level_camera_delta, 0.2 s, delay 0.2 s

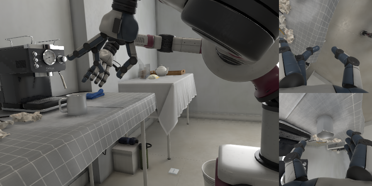R -212 64 835, -51 77 -39, 61 0 -80, 111, tips 0 -65 145, 23 63 147, 0 64 147, -23 63 147. L -77 16 524, -30 93 22, 95 32 -3, 33, tips 0 26 145, 23 -101 131, 0 -24 146, -23 -102 129. Camera 948, -1 16 99, 100 5 0

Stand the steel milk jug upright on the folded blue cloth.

R488519493500500500501t500500500i500500500m500500500r500500500 L500500500500500500501t500500500i500498498m500500500r500500500
